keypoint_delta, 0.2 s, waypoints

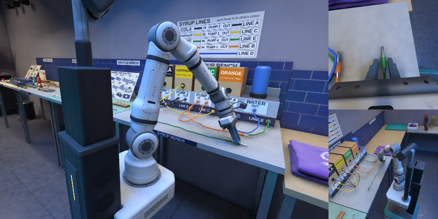R 354 325 688, 40 87 -29, -57 0 -82, 23. Base. Camera 348, 1 27 96, 100 -4 0

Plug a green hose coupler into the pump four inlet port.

R500506500 B500500500
